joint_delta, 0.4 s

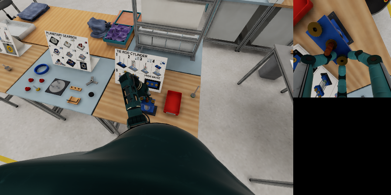R joints -28 27 72 -41 -100 -91, 504 141 959, 0 0 -100, -37 93 0, 31, tips 0 -24 152, 21 12 152, -21 12 152. Torso joints 842. Base. Camera 95 14 1720, 48 11 -87, 21 -98 0

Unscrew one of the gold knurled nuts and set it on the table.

R501500500502501498494t500505501i497498501m504498501
